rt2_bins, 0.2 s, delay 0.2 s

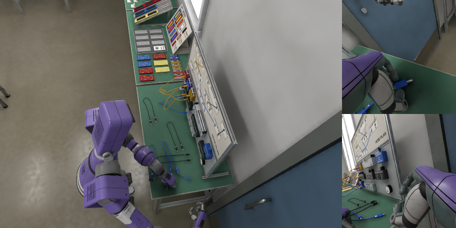R 475 -264 120, -10 86 -50, 80 37 47, 12, tips 18 28 106, 18 66 108, 6 43 74, -10 40 66. L 349 -95 1, -2 -9 -100, -84 54 -3, 12, tips 17 -28 107, 18 -66 108, 7 -44 74, -10 -41 66. Base. Camera 167 -446 1576, 17 50 -85, 98 -19 8

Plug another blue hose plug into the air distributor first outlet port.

0 128 128 128 128 128 128 223 128 128 128 128 128 128 128 128 128 128 128 128 128 128 128 128 128 128 246 128 128 128 128 130 128 128 128 128 128 128 128 128 128 128
